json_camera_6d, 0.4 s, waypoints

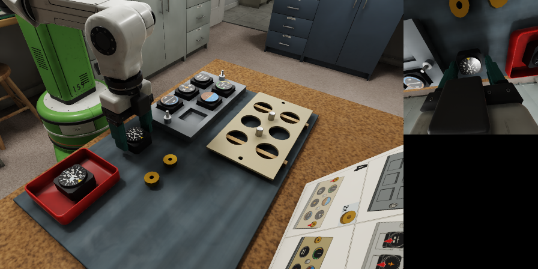R -151 1 570, -4 75 66, -55 53 -64, 65. Camera 421, 4 -75 -66
{"arm": {"position": [-0.151, 0.001, 0.570], "rotation": [0.832, 0.387, -0.397, -0.554, 0.533, -0.640], "gripper": 0.065}}

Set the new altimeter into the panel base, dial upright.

{"arm": {"position": [-0.151, 0.004, 0.572], "rotation": [0.834, 0.386, -0.394, -0.551, 0.533, -0.643], "gripper": 0.058}}
